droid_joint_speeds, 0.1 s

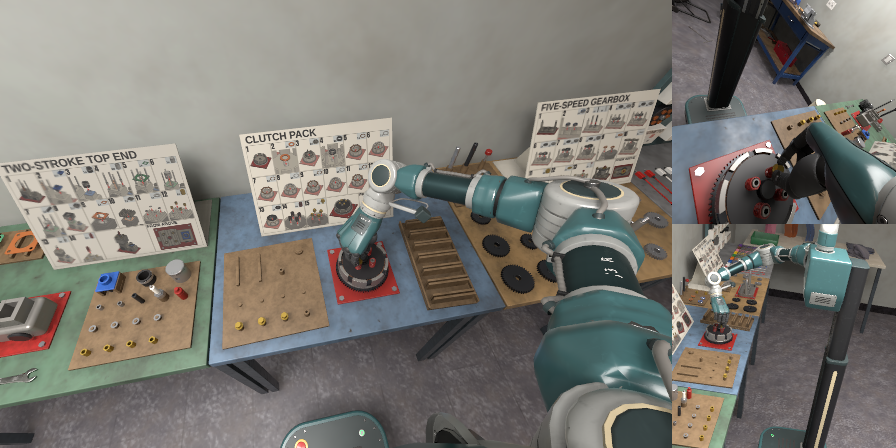R joints 68 45 -92 82 114 -72 -99, 467 -142 907, 0 -1 -100, -60 80 -1, 2, tips 16 35 124, 16 57 126, 6 45 64, -10 43 56, -22 41 52. Torso joints 815. Base. Head -11 53. Camera 128 -18 1528, 59 -11 -80, -19 -98 0

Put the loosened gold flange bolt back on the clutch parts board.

[0.02, -0.10, 0.00, -0.12, 0.00, -0.20, -0.25, 1.00, -0.003, 0.025, -0.011, 0.003, -0.030, -0.014, 0.000, 0.000, 0.000, 0.000, 0.000, 0.000, 0.000, 0.000, 0.000, 0.000, 0.000, 0.000, 0.00, 0.00, 0.00]
